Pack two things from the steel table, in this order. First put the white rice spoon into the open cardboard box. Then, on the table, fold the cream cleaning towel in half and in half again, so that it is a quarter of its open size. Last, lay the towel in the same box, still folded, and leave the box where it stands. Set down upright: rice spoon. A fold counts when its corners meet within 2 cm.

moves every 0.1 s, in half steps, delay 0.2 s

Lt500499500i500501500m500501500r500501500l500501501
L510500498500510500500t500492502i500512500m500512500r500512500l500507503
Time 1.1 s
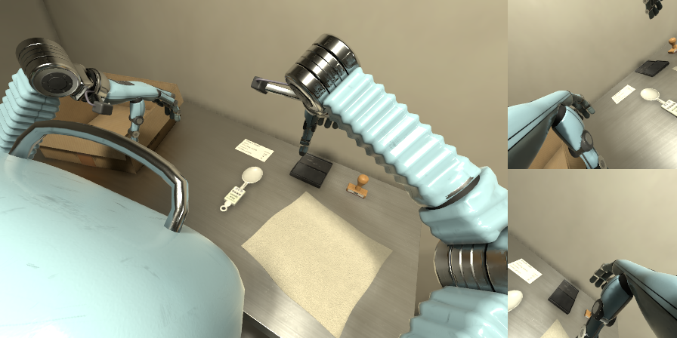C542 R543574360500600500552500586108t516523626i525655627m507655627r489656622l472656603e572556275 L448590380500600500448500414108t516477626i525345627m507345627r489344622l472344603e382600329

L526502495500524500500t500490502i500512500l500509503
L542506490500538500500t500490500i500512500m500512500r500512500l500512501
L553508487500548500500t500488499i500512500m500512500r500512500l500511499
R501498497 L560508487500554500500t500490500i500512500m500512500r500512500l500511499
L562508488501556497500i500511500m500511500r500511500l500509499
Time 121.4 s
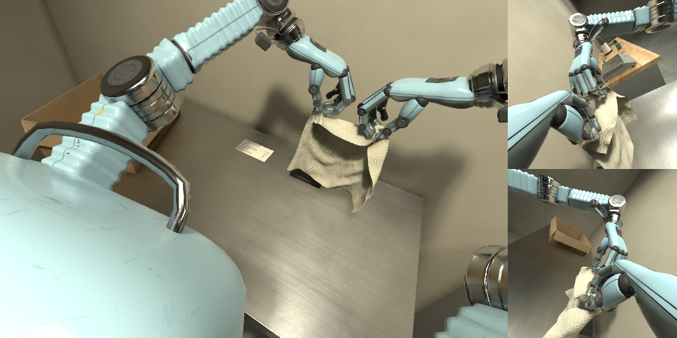C542 R572566353500600500431500573000t517582625i524598626m507600627r489597623l473600606e576555269 L548566374499600499402499520000t517418624i525403626m507400626r489404623l473402606e461550342

hold
hold
hold
hold
hold
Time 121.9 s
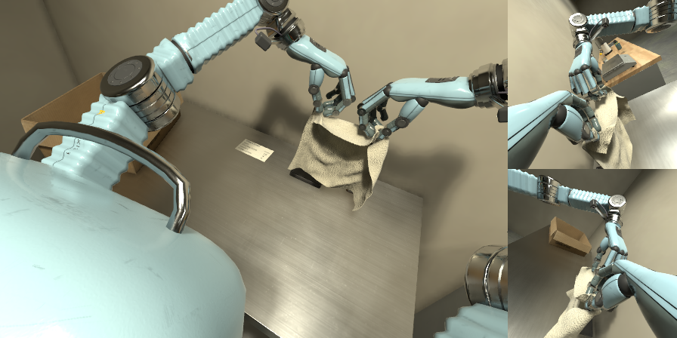C542 R572566353500600500431500573000t517582625i524598626m507600627r489597623l473600606e576555269 L548566374499600499402499520000t517418624i525403626m507400626r489404623l473402606e461550342

hold
hold
hold
hold
hold
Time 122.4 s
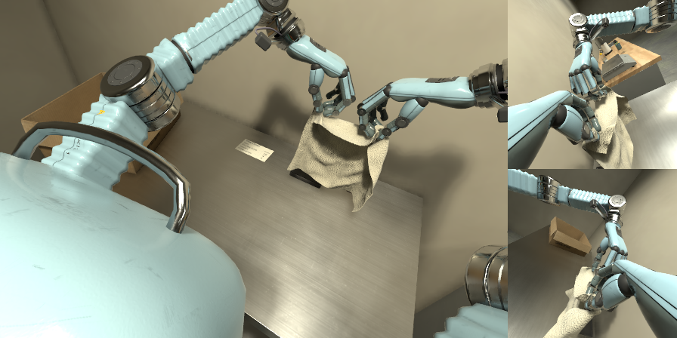C542 R572566353500600500431500573000t517582625i524598626m507600627r489597623l473600606e576555269 L548566374499600499402499520000t517418624i525403626m507400626r489404623l473402606e461550342

hold
hold
hold
hold
hold
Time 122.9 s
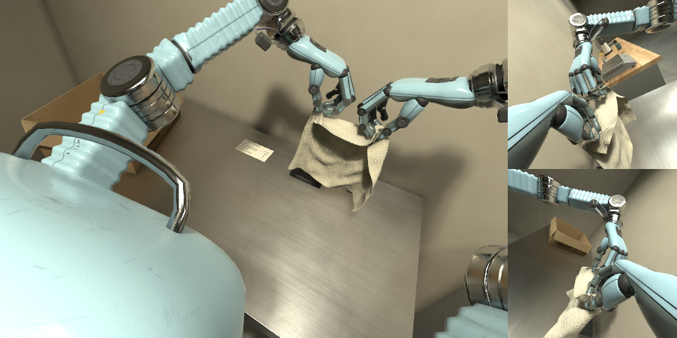C542 R572566353500600500431500573000t517582625i524598626m507600627r489597623l473600606e576555269 L548566374499600499402499520000t517418624i525403626m507400626r489404623l473402606e461550342

hold
hold
R497522499500496500500 L499520498
R497544497500494500500 L497544497502500499500
R494560496500492500500 L494562496
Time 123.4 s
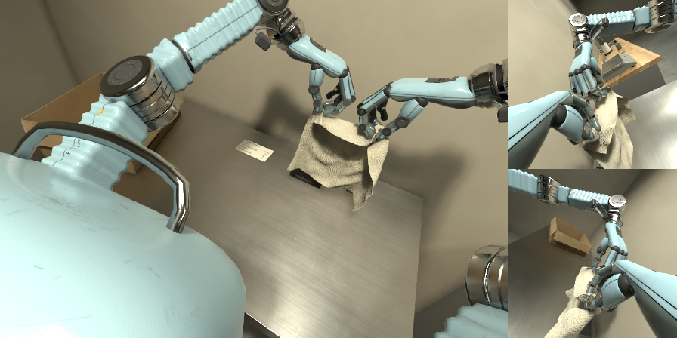C542 R572566353500600500431500572000t517583625i524598626m507600627r489597623l473600606e576555269 L548566374499600499402500520000t517418624i525403626m507400626r489404623l473402606e461550342

R490564491500490500500 L490564491499498498500
R486562484500490500500 L484560483
R479556477500488500500 L479554477e441522515
R474548470500488500500 L475550472e443518510
R473544468500488500500 L473546468500500500500
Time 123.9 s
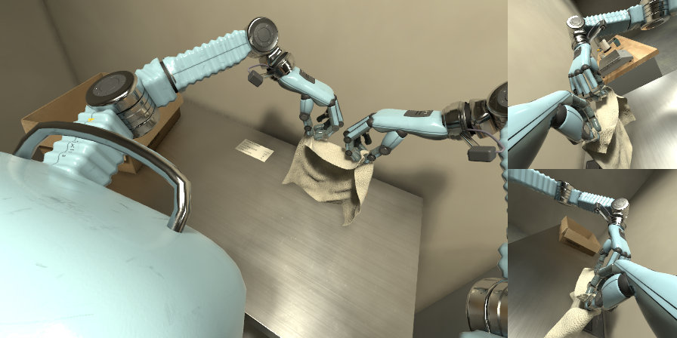C542 R570583350500600500425500566000t517583625i524598626m507600627r489597623l473600606e582566265 L546583371500600500402500519000t517418624i525403626m507400626r489404623l473402606e449559349

R477536473500490500500 L476536471
R482528479 L482528479
R491514489499496503500 L491514489
hold
R499500498
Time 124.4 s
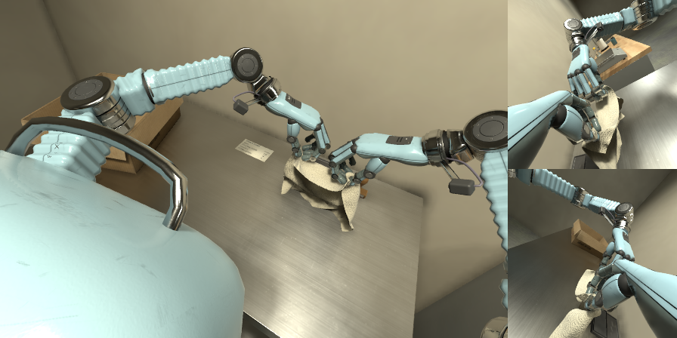C542 R564593344501600500420500560000t517583625i524598626m507600627r489597623l473600606e587574257 L540593365500600500402500519000t517418624i525403626m507400626r489404623l473402606e436563351

hold
hold
hold
R487484490500504500500 L485482487500502500500
R473466479500508500500e511480471 L471466473500504500500
